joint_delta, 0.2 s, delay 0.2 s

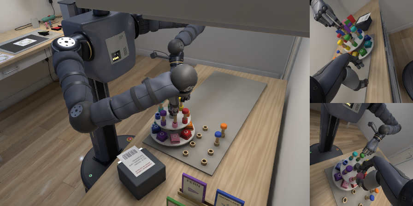R joints 71 34 -53 83 111 -104 -69, 497 -137 977, -3 3 -100, -56 83 4, 16, tips 15 31 124, 25 61 125, 6 63 125, -10 43 56, -22 42 51. L joints 90 50 -104 138 53 -52 46, 372 65 876, 0 0 -100, -58 81 0, 41, tips 16 -19 124, 23 -74 125, 6 -75 125, -10 -41 66, -22 -38 59. Torso joints 630. Base. Camera 838 -717 1479, -49 66 -58, 82 57 -4

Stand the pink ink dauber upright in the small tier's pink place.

R493500498503496504499485t502518494i498491497m500492497r500500500l500500500 L500500500500500500500499t500500500i500500500r500500500l500500500 B500500500
